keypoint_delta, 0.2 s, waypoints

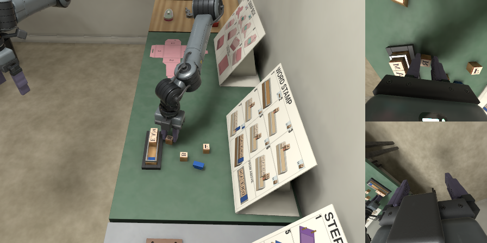R -514 531 672, 0 100 0, -89 0 45, 94. L -35 763 672, 0 100 0, 96 0 -29, 30. Base. Camera 1552, 1 71 70, 100 -1 0

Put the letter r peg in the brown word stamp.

L500500500471500509528500491 B500500500
